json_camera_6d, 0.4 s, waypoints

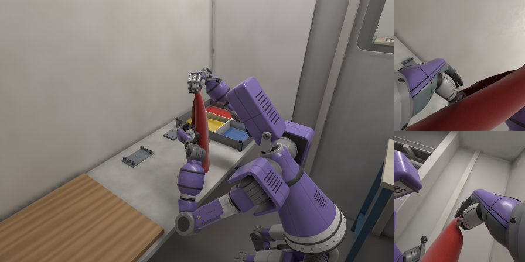R -3 -185 1138, -18 87 -47, -23 -50 -84, 0, tips 15 43 123, 21 54 125, 4 50 125, -13 48 121. L -37 -28 1253, 34 -52 78, 94 16 -31, 17, tips 15 -30 125, 21 -62 125, 4 -63 125, -12 -62 122. Base. Camera 1760, -2 -85 -52
{"right": {"position": [-0.003, -0.185, 1.138], "rotation": [0.957, 0.040, -0.288, -0.231, -0.498, -0.836], "gripper": 0.000, "thumb": [0.015, 0.043, 0.123], "index": [0.021, 0.054, 0.125], "middle": [0.004, 0.050, 0.125], "ring": [-0.013, 0.048, 0.121]}, "left": {"position": [-0.037, -0.028, 1.253], "rotation": [-0.036, -0.837, -0.547, 0.938, 0.160, -0.306], "gripper": 0.017, "thumb": [0.015, -0.030, 0.125], "index": [0.021, -0.062, 0.125], "middle": [0.004, -0.063, 0.125], "ring": [-0.012, -0.062, 0.122]}, "base": [0.000, 0.000, 0.000]}

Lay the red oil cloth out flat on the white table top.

{"right": {"position": [-0.003, -0.185, 1.138], "rotation": [0.957, 0.040, -0.288, -0.231, -0.498, -0.836], "gripper": 0.000, "thumb": [0.017, 0.058, 0.117], "index": [0.020, 0.045, 0.121], "middle": [0.005, 0.045, 0.123], "ring": [-0.013, 0.048, 0.121]}, "left": {"position": [-0.033, -0.027, 1.251], "rotation": [-0.035, -0.836, -0.547, 0.938, 0.161, -0.306], "gripper": 0.003, "thumb": [0.015, -0.038, 0.125], "index": [0.021, -0.054, 0.125], "middle": [0.004, -0.055, 0.126], "ring": [-0.012, -0.053, 0.122]}, "base": [0.000, 0.000, 0.000]}
